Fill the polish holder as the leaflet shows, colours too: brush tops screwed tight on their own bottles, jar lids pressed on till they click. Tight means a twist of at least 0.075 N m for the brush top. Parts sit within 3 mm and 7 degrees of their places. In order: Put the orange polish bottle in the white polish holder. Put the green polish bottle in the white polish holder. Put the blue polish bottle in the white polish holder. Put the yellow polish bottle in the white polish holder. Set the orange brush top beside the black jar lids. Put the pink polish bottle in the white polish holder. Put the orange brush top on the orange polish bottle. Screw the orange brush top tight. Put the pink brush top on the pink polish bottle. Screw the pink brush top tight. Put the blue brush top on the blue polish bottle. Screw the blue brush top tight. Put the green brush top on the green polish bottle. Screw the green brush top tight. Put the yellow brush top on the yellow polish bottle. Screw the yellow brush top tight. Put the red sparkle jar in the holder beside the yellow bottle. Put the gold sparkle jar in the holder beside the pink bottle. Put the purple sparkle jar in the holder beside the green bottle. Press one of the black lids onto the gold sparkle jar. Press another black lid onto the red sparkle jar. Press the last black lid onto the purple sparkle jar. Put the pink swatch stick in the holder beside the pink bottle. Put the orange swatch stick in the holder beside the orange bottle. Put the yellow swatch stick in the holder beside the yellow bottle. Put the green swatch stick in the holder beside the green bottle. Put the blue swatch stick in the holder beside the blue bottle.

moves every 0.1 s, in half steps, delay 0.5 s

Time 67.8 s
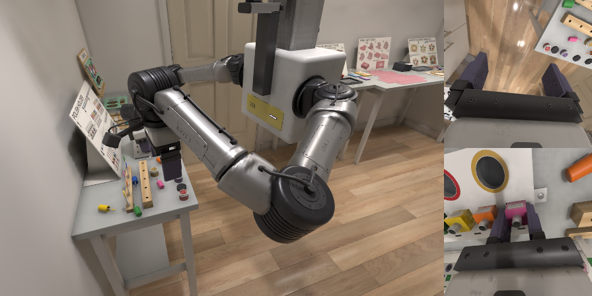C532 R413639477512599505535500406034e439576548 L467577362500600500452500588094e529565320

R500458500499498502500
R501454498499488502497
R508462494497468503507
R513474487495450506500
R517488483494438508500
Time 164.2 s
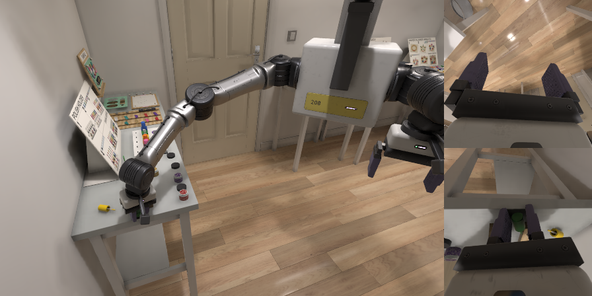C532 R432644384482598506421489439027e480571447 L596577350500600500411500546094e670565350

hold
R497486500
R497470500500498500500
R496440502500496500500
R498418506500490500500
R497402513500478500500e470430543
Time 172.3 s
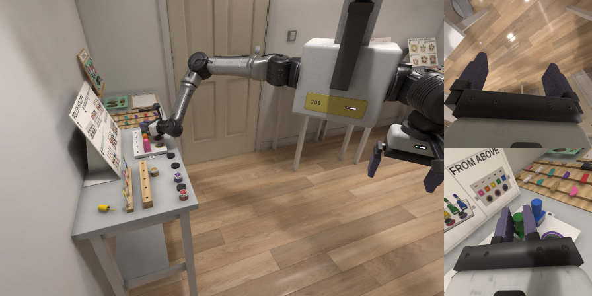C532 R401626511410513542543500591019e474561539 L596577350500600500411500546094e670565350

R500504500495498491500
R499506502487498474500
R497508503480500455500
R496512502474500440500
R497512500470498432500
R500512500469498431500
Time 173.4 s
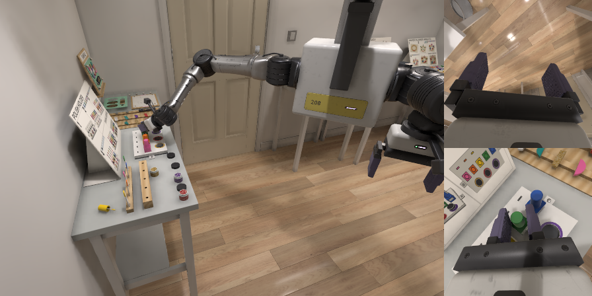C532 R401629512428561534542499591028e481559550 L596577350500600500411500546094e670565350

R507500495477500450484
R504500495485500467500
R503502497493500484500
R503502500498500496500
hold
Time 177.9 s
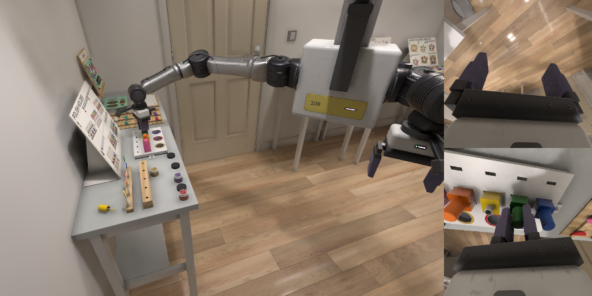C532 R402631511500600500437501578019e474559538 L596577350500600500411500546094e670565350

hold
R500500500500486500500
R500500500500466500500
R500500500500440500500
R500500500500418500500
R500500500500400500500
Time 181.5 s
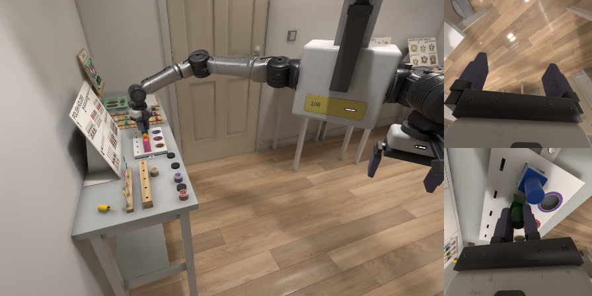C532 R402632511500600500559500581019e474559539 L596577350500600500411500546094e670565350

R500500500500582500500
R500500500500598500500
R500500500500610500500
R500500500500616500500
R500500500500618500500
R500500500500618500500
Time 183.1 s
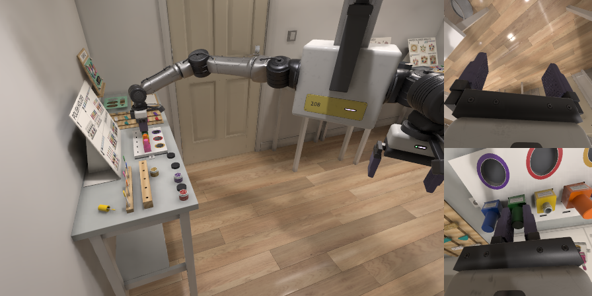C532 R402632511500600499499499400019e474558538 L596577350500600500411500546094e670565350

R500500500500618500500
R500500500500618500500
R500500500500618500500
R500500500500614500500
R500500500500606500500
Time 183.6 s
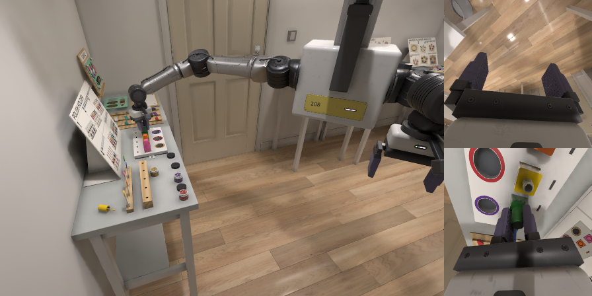C532 R402632511500600500412500452019e474558538 L596577350500600500411500546094e670565350

R498500499500592500500
R498500499500574500500
R500500500500548500500
hold
R500500503500506500500
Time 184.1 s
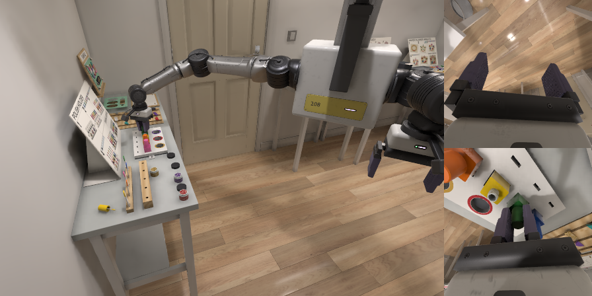C532 R402632511500600500413500550020e474557538 L596577350500600500411500546094e670565350

hold
R502500501500500500514
R502500501500500500509
hold
hold
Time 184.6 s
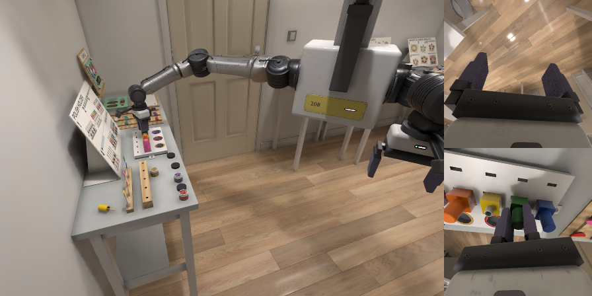C532 R402632511500600500437500577019e474557538 L595577350500600500411500546094e670565350

hold
hold
R500500500
R500494500
R500482500
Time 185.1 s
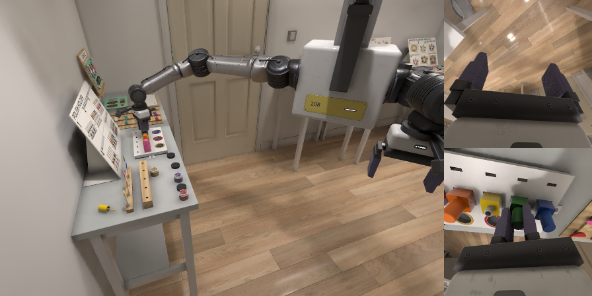C532 R402632511500600499437500578027e474557538 L596577350500600500411500546094e670565350

R501474498500498500500
R502472494500494500500
R507470482500480500500
R511472468500466500500
R515472453500450500500
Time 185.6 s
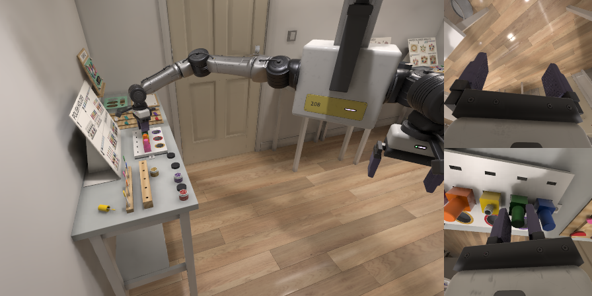C532 R402630511500600500437500578028e474557539 L596577350500600500411500546094e670565350

R521470442501438498500
R523468441501438498500
R520472447500446500500
R514480460500458500500
R510488475500472500500
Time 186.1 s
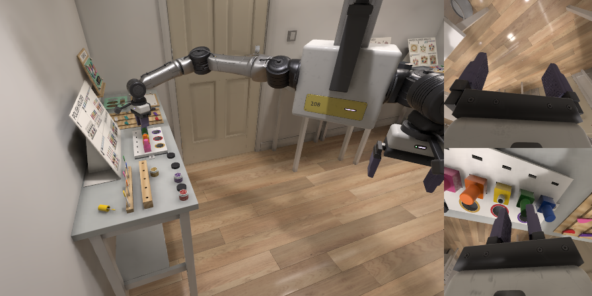C532 R404623505500600500421500561028e475555540 L596577350500600500411500546094e670565350

R505494488500486500500
R501496496
hold
R500500500
hold
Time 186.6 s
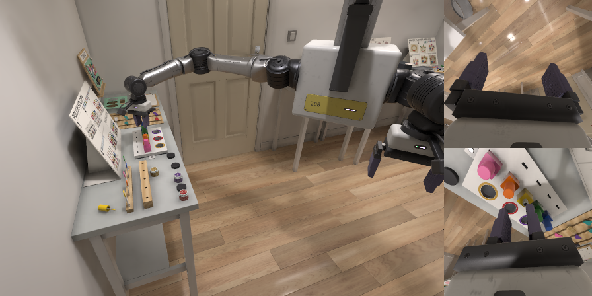C532 R409617493500600500402500520028e475555539 L596577350500600500411500546094e670565350

hold
hold
R502500501
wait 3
B501500499
B504496492
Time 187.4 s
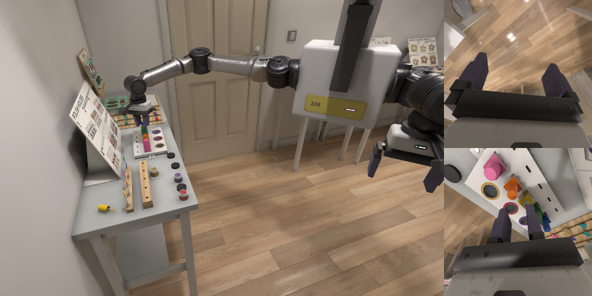C532 R409616492500600500402500519028e475555539 L596577350500600500411500546094e670565350

B510490480
R496498502 B518484465
B526478452
B533473442
B539470434
B544469427
B547470423
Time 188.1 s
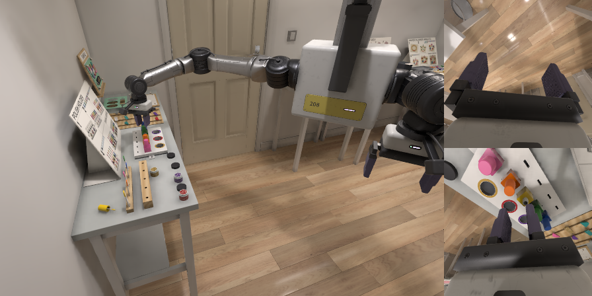C532 R407617499500600500403500523028e473555545 L588577350500600500413500549094e658565346

B549473422
B549477425
B547480429
B543485437
B537490446
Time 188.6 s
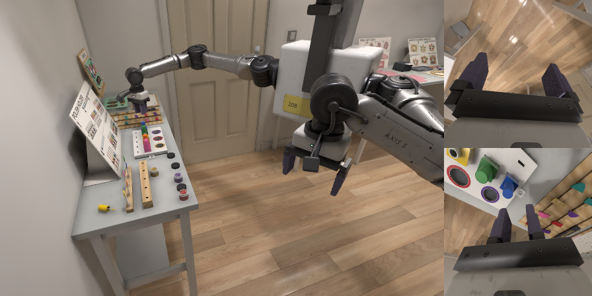C532 R394616537500600500411500545028e470555567 L535577350500600500426500568094e600565329

B529493458
B520495471
B510498485
hold
hold
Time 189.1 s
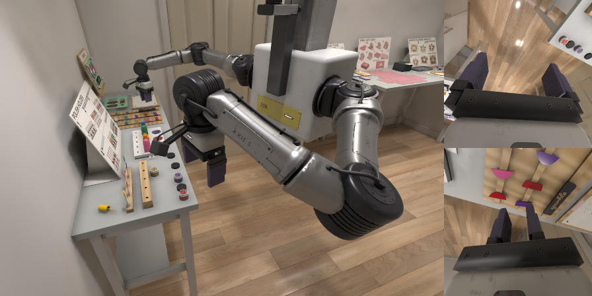C532 R392616576500600500425500566028e473555584 L481577359500600500446500584094e541565321

hold
hold
hold
hold
hold
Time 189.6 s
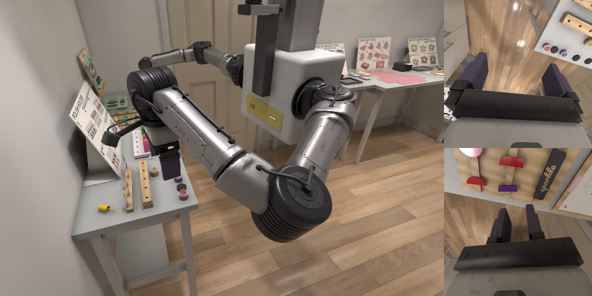C532 R395617585500600500430500571028e475555587 L468577362500600500452500588094e529565321

hold
R500486500
R500472497
R500448487500496500500
R500430472500490500506
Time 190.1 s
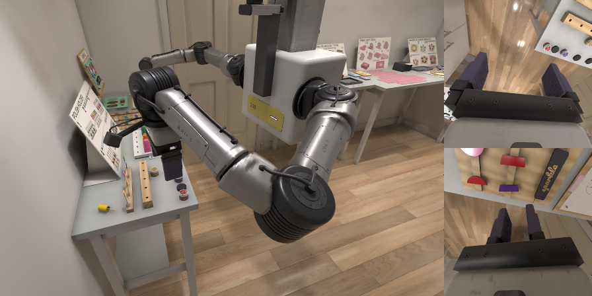C532 R395616585500600500430500571028e475555587 L468577362500600500452500588094e529565321

R502432444501482498500
R502448419501474498500
R503470399501468498500
R502488393501466498500
R503498392501466498500
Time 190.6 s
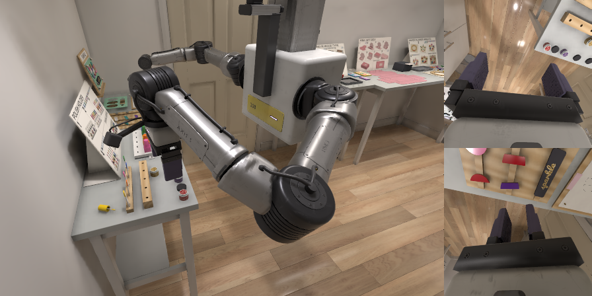C532 R395606582500600500428500569028e476554587 L468577363500600500452500588094e529565321

R503500392501466498500
R503500389501464498500
R502502390501464498500
R502500390500466500500
R503500392500466500500
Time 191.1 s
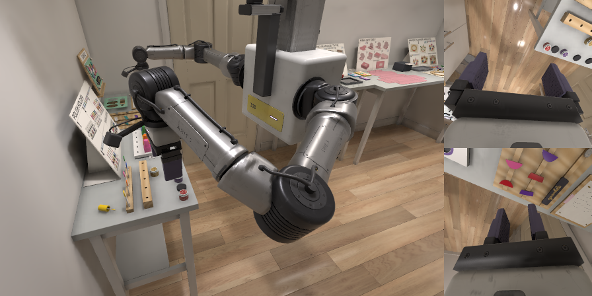C532 R395599557500600502412499547034e472555585 L468577363500600500452500588094e529565321

R503500392501464498500
R502500390501464498500e447518448
R502500390500466500500
R502500390502466501500
R503502392503464500500
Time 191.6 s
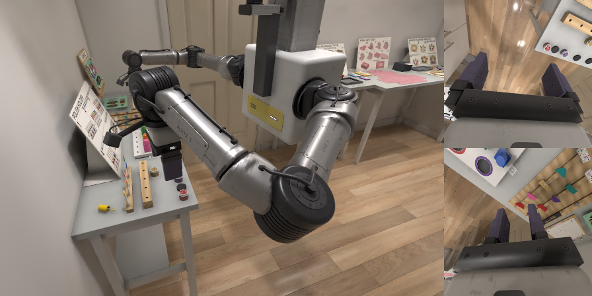C532 R396599531500600504402499520034e460562576 L468577363500600500452500588094e529565321

R502500390501464498500
R502500390500466500500
R502500390502466501500
R503500392502464501500
R503502392502464501500e462498414
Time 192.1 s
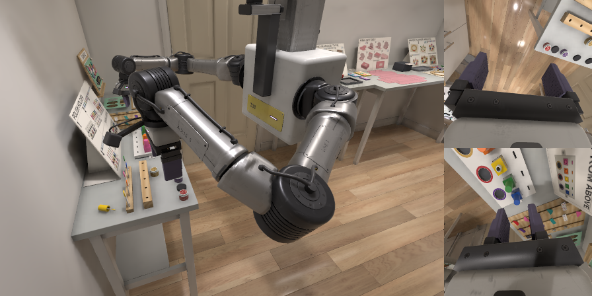C532 R396599500499600505401500484034e446567561 L468577363500600500452500588094e529565321

R503502392502466501500e464482414
R502498390502466501500e470484413
R502498390500466500500e475494407
R502500390500464500500e481496407
R503502392502464501500
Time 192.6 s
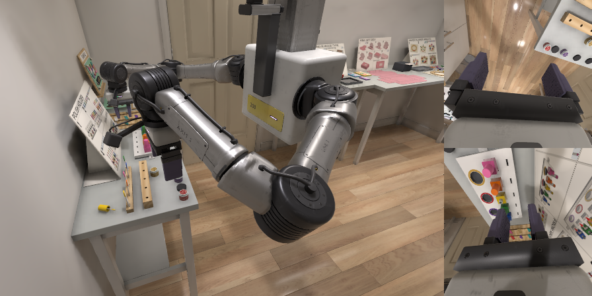C532 R396599474497600506410500456034e434570539 L468577363500600500452500588094e529565321

R503500392500466503500
R502500390500466503500
R502500390500466503500
R502500390500464503500
R502502390499464502500
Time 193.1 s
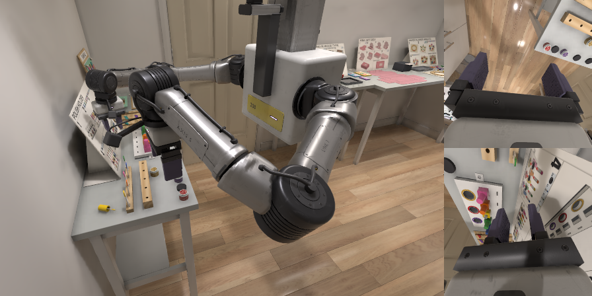C532 R397599442495600506431501428034e427568515 L468577363500600500452500588094e529565321

R502512393500466503500e521490398
R503528399500468503500e526494402
R502556419499474502500e526514418
R501582439499480502500e526534436
R500600462499488502500e524550458
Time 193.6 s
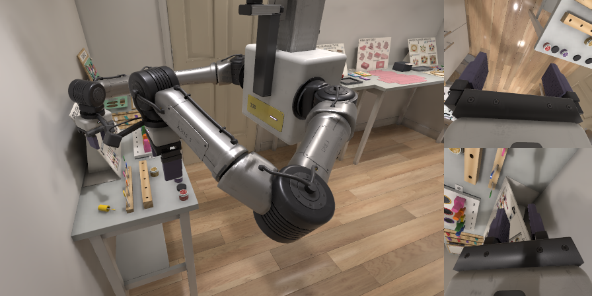C532 R397599416491600505454500411034e428566487 L468577363500600500452500588094e529565321

R500606474500492500500
R500600487500496500500
R499588494499498502500
R498568499
R497546500
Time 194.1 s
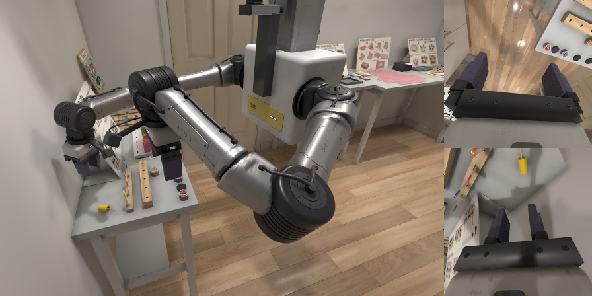C532 R397612394490599503477500403034e435571467 L468577363500600500452500588094e529565321

R500522500500500500500
hold
R500500500
hold
R500502500
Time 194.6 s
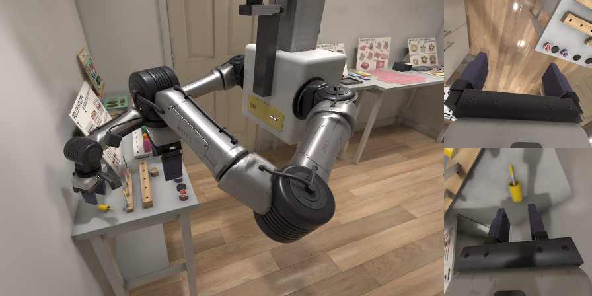C532 R397635391489599502480500402034e439581463 L468577363500600500452500588094e529565321

R500508500
R500516500
R500528500500502500500
R500536500
R499532502
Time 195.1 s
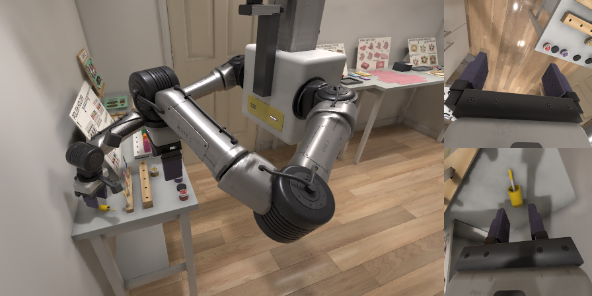C532 R397636391489599502480500402034e440581462 L468577363500600500452500588094e529565321

R499522502
hold
hold
hold
R500500500500500500477
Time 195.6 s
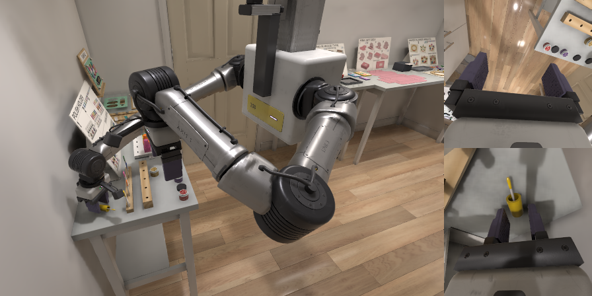C532 R397643391489599502479500402034e442585461 L468577363500600500452500588094e529565321

hold
hold
hold
hold
hold
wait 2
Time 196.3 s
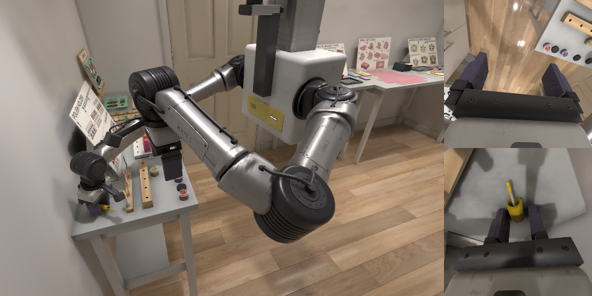C532 R397644392489599502479500402025e442585460 L468577363500600500452500588094e529565321

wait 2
R500488500
R500472500
R500446503
R502424510500498500500e473464530
R509410523500494500500e464458548
R518412538500490500500
R530430561500484500500
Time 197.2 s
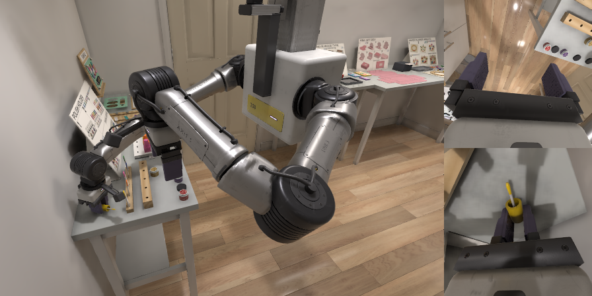C532 R397642391489599502479500402019e441584461 L468577363500600500452500588094e529565321

R541452580501480498500
R545478594501478498500
R548494596501476498500
R548502596503474500500e488504609
R548502596502474501500e495502607
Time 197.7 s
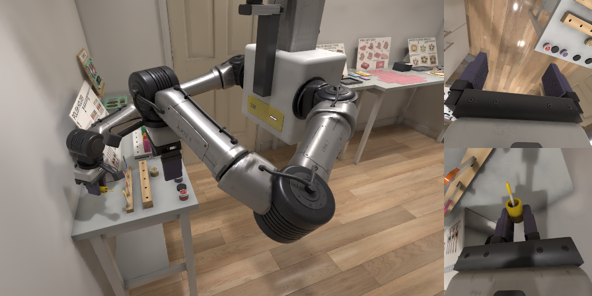C532 R401621399488599501486499401019e433576476 L468577362500600500452500588094e529565321

R548502596500474500500e501500607
R550504597501476498500
R550510597501476498500
R548520593501476498500
R539546581500478500500
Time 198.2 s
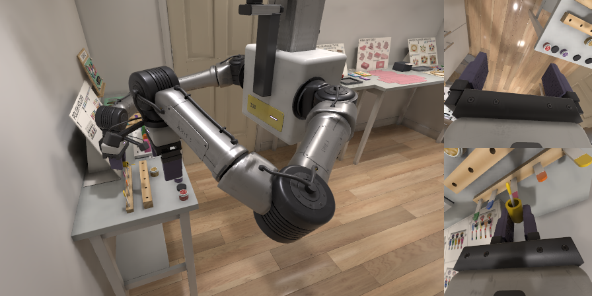C532 R413618423487599499508500400019e428577505 L468577362500600500452500588094e529565321

R532570565500482500500
R523582542500488500500
R512580523
R505564509501498498500e509520508
R502540504
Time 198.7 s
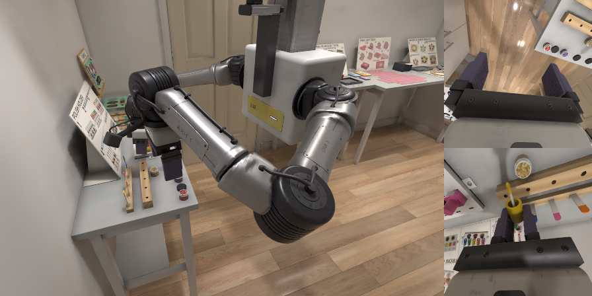C532 R425621445487599496527500404019e433579531 L468577363500600500452500588094e529565321

R499518502
hold
R500500500
hold
hold
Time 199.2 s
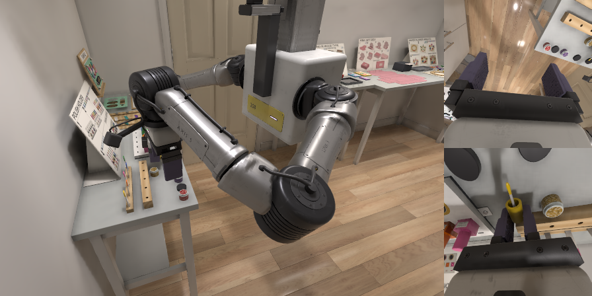C532 R429639454488599496534500406019e436585537 L468577363500600500452500588094e529565321

hold
R500502500
R500508500
R500512500
R500512500
R500510500
R500510500
R500510500
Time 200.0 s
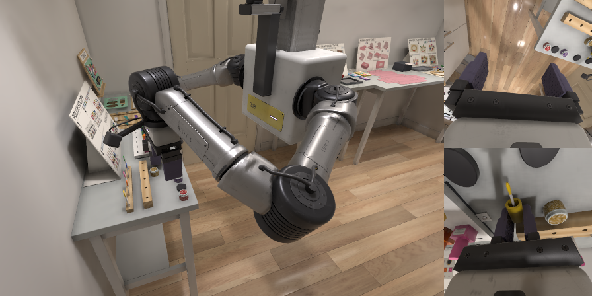C532 R429641454488599496534500406019e437585537 L468577363500600500452500588094e529565321

hold
R500502500
hold
hold
R500500500501500498515
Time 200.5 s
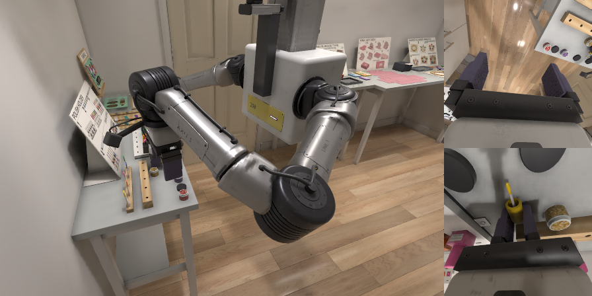C532 R429644454488599496534500406019e437587536 L468577363500600500452500588094e529565321

R500500500501500498513
R498500499500500500500
hold
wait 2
R500498500
R502486501
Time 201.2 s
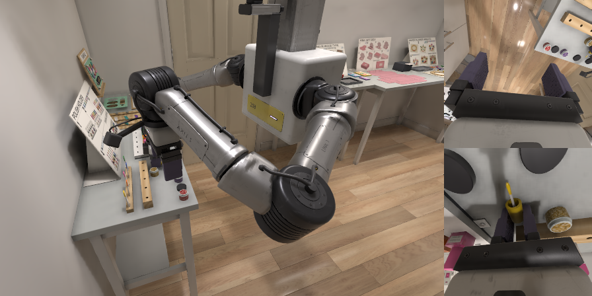C532 R429645454489599496534500406028e437587536 L468577363500600500452500588094e529565321

R500470500500498500500
R500450500500490500500
R498444499500480500505
R500460500500458500500
R501480498500438500500
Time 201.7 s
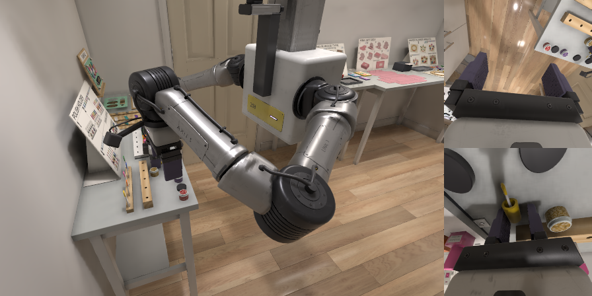C532 R429644454488599496534500406032e437587536 L468577363500600500452500588094e529565321

R504494498500428500500e498482509
R503498500500426500497
R501500498498426499500
R501500498498424499500
R503500500499424502500
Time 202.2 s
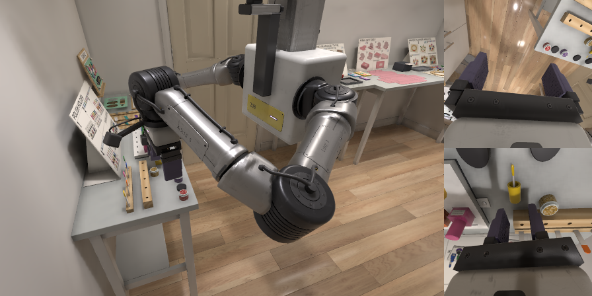C532 R429633453490599493560500420037e436581538 L468577363500600500452500588094e529565321

R503500500499424502500
R503500500500424500500
R503500500500424500500e496488499
R503500500498424499500
R502500501498424499500
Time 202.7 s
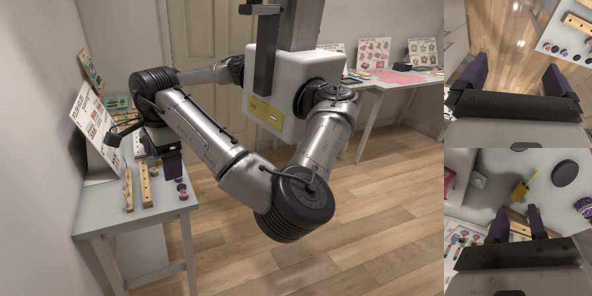C532 R430633453497599487598500482034e436578540 L468577363500600500452500588094e529565321

R503500503500424500500
R503500503500422500500
R502500501500424500500
R502500501498424499500e493488486
R503500503498424499500
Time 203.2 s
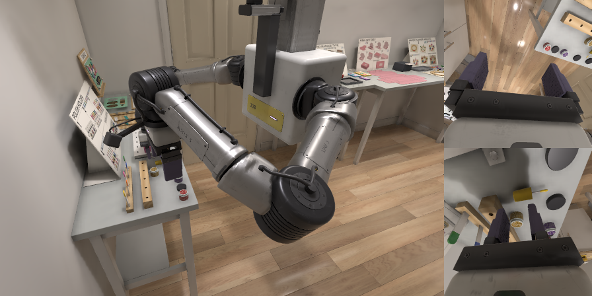C532 R430633453506599488590500543034e435576540 L468577363500600500452500588094e529565321

R502500501500424500500
R502500501500424500500
R502500501500424500500
R502502504500428500500
R500506503500434500500
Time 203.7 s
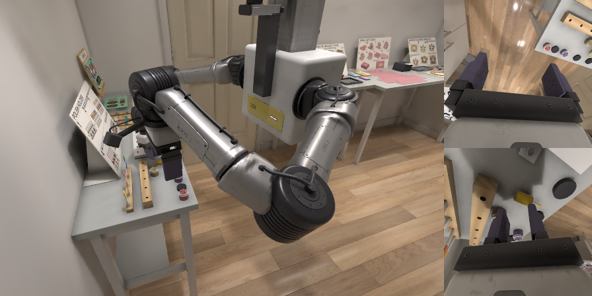C532 R431633454514599495535500594034e434574537 L468577363500600500452500588094e529565321

R499514502500454500500
R500518500500476500500
R502512501500492500500
R502504501500498500500
hold
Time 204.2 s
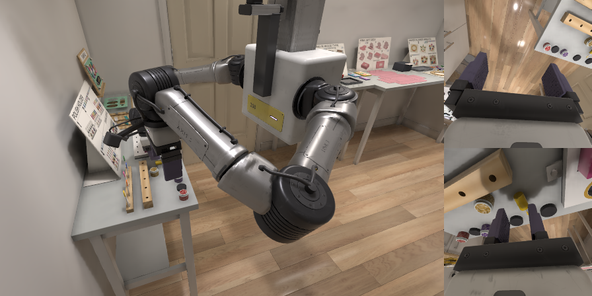C532 R431634454514599504472500596034e432574533 L468577363500600500452500588094e529565321

hold
R497506503500498500500
R496516505
R498530506
R499538504500498500500
R499534502
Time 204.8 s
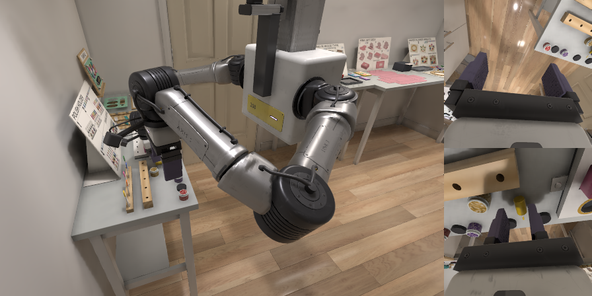C532 R431636454514599505466500594034e432575532 L468577363500600500452500588094e529565321

R499522502
R500510500
hold
hold
R500500500500500500477
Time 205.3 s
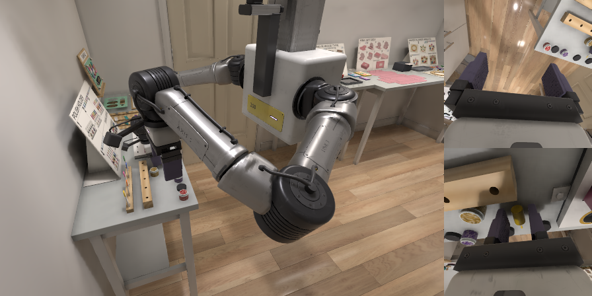C532 R431644456514599506464500593034e433579532 L468577363500600500452500588094e529565321

hold
hold
hold
hold
hold
hold
